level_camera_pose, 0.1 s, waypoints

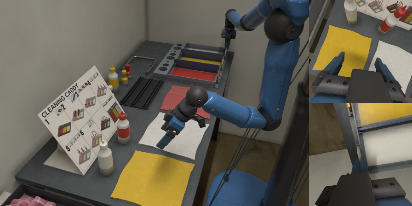R 501 807 1888, 0 100 -1, -95 0 33, 4. L 34 729 854, -49 86 9, 19 0 98, 94. Base. Camera 1708, 0 56 83, 100 0 0
R625702722500600499405500533004 L508682464451586509519500598094 B500500500

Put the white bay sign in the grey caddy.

R625702722500600500406500533000 L508682463451587509519500598094
